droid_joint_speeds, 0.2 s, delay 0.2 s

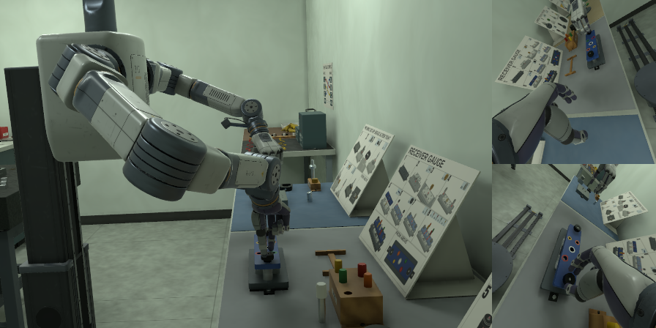R joints 56 51 -88 116 70 -42 -16, 398 -90 94, 0 1 -100, 19 98 1, 24, tips 15 27 125, 23 66 125, 6 66 125, -10 40 64, -22 39 56. L joints 77 89 -101 107 119 -46 -67, 409 387 164, 1 0 -100, -43 90 0, 68, tips 15 -5 124, 23 -88 125, 6 -88 125, -10 -40 65, -22 -39 59. Torso joints 840. Base. Camera 395 -1227 475, -3 99 -16, 100 2 -5

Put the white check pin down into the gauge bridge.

[0.02, 0.02, 0.01, 0.03, 0.01, -0.02, 0.01, 0.67, -0.006, -0.024, -0.001, 0.000, 0.025, 0.000, 0.001, 0.028, 0.001, 0.000, 0.000, 0.000, -0.004, 0.000, 0.006, 0.00, 0.01, 0.00, 0.00, 0.00, 0.00, -0.01, 0.29, 0.000, 0.000, 0.000, 0.000, 0.000, 0.000, 0.000, 0.000, 0.000, 0.000, 0.000, 0.000, 0.000, 0.000, 0.000, 0.000, 0.000, 0.000, 0.00]
